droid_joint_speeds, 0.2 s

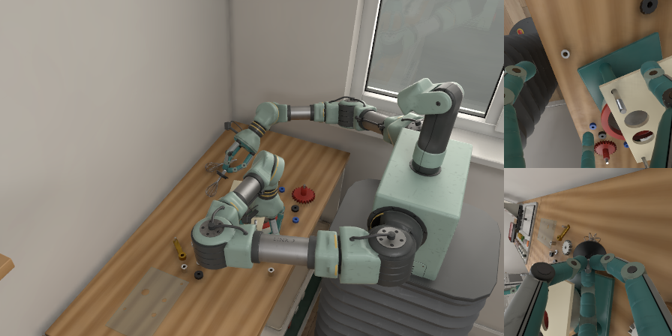R joints 61 44 -64 73 -80 60 -76, 634 -182 1003, 31 77 -56, -23 -51 -83, 3, tips 0 -9 146, 9 5 146, -7 4 146. L joints 86 21 -90 118 -130 110 78, 394 38 1017, 0 0 -100, 95 30 0, 135, tips 0 76 147, 65 -37 147, -65 -37 147. Torso joints 455. Base. Camera 34 899 2039, 33 -69 -64, -90 -43 0

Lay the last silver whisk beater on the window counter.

[-0.19, -0.12, 0.04, -0.25, 0.09, -0.04, -0.32, 1.00, 0.000, 0.000, 0.000, 0.000, 0.000, 0.000, 0.000, 0.000, 0.000, 0.10, -0.39, 0.11, -0.73, 0.05, 0.14, 0.25, 0.00, 0.000, 0.070, -0.039, 0.050, -0.028, -0.038, -0.050, -0.029, -0.038, 0.000, 0.000, 0.000, 0.00]
